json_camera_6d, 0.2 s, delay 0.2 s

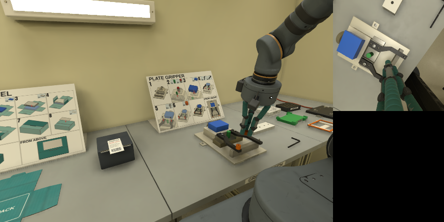R 297 74 590, 3 83 55, 99 -10 10, 13. Base. Camera 1222, -4 -94 -34
{"arm": {"position": [0.297, 0.074, 0.590], "rotation": [-0.138, -0.544, 0.828, 0.990, -0.097, 0.101], "gripper": 0.013}, "base": [0.000, 0.000, 0.000]}

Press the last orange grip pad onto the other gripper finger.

{"arm": {"position": [0.349, 0.084, 0.588], "rotation": [-0.084, -0.331, 0.940, 0.995, -0.069, 0.065], "gripper": 0.007}, "base": [0.000, 0.000, 0.000]}
